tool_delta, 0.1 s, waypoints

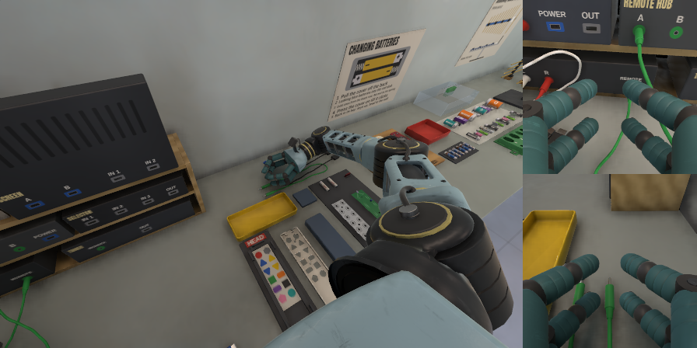R 28 512 483, -82 34 -46, -49 0 87, 16, tips 18 -16 131, 19 16 131, -19 16 131, -19 -16 131. L -497 440 48, -54 31 78, 82 0 57, 19, tips 19 18 131, 19 -18 131, -19 -18 131, -19 18 131. Base. Head -40 46. Camera 1358, 0 72 69, 100 0 0

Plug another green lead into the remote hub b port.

R496499507499500501494t500503499i500495498m500495498r500505498 L500500500501500500499t500499500i500501500m500500500r500500500 B500500500 E501500
